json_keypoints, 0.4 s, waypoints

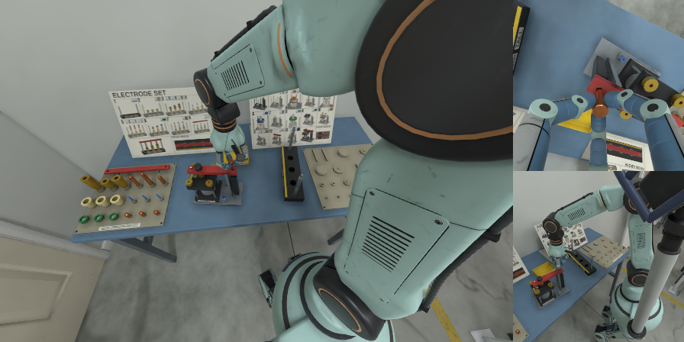R 391 112 1085, 1 0 -100, 45 89 1, 12, tips 0 -12 146, 13 8 146, -13 7 146. Base. Head -24 54. Camera 39 180 1520, 53 -24 -81, -41 -91 0
{"arm": {"points": [389.9, 111.6, 1205.0, 383.4, 97.7, 1084.8, 397.9, 126.6, 1085.1], "thumb": [0.0, -12.2, 145.7], "index": [12.9, 8.2, 145.9], "middle": [-13.0, 7.5, 146.3]}, "base": [0.0, 0.0, 0.000], "head": [-0.419, 0.948]}

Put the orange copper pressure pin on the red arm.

{"arm": {"points": [390.2, 111.5, 1200.6, 386.4, 103.0, 1080.5, 395.5, 121.2, 1080.7], "thumb": [0.0, -4.2, 142.6], "index": [-1.7, 2.6, 138.0], "middle": [2.0, 0.5, 138.3]}, "base": [0.1, -0.1, 0.000]}
